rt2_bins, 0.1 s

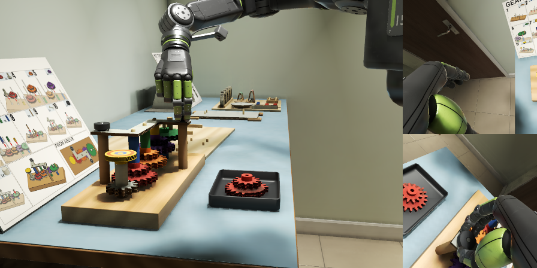R 387 -342 971, 0 0 -100, 34 94 0, 21, tips 15 29 124, 24 65 125, 5 66 125, -10 41 57, -21 40 52. L 424 -45 1272, 0 0 -100, -100 0 0, 96, tips 15 12 123, 21 -106 124, 4 -106 125, -13 -107 122, -28 -104 102. Base. Camera 665 493 1108, -35 -91 -20, -93 36 0

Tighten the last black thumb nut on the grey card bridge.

0 128 128 128 128 128 99 238 128 128 128 128 128 128 128 128 128 128 128 128 128 128 128 128 128 128 128 128 128 0 128 128 128 128 128 128 128 128 128 128 128 128 128 128 128 128 128 128
